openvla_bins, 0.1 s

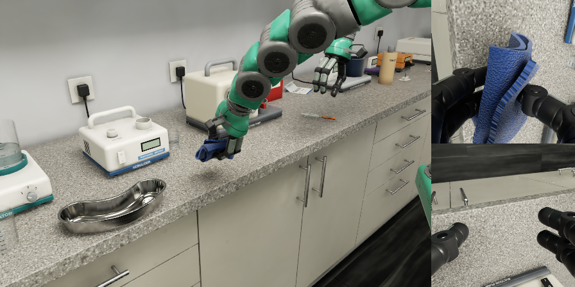R 332 -160 1028, -24 95 18, -73 -5 -69, 62, tips 0 -40 146, 12 39 147, -12 39 147. L 4 11 876, -32 62 72, -56 -73 39, 11, tips 0 14 145, 12 -14 146, -12 -14 146. Camera 473, -2 -91 -41

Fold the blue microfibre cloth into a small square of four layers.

128 128 128 128 128 128 125 128 128 128 128 128 128 128 128 128 125 122 128 127 128 127 0 128 128 128 128 128 128 128 128 128
